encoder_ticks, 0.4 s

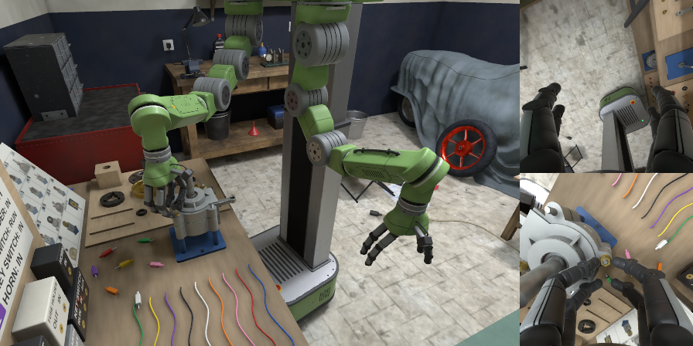R joints -39 55 5 44 133 131 139, 554 186 163, 0 0 -100, 85 53 0, 16, tips 19 -16 147, 18 16 147, -18 14 146, -18 -14 146. L joints 85 -16 49 78 59 -146 122, 114 573 70, 0 0 -100, 85 -53 0, 126, tips 18 74 147, 18 -74 147, -18 -74 147, -18 74 147. Torso joints 718. Base. Camera 693 832 645, -47 -71 -52, -83 55 -1
1606,2679,2100,2549,3556,3538,3630,16,19,-16,147,18,16,147,-18,14,146,-18,-14,146,3017,1869,2608,2941,2715,390,3432,126,18,74,147,18,-74,147,-18,-74,147,-18,74,147,718,0,0,2048

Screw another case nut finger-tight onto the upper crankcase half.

1604,2733,2086,2460,3603,3464,3267,16,19,-16,147,18,16,147,-18,15,146,-18,-16,147,3016,1870,2608,2940,2714,390,3432,126,18,74,147,18,-74,147,-18,-74,147,-18,74,147,718,0,0,2048
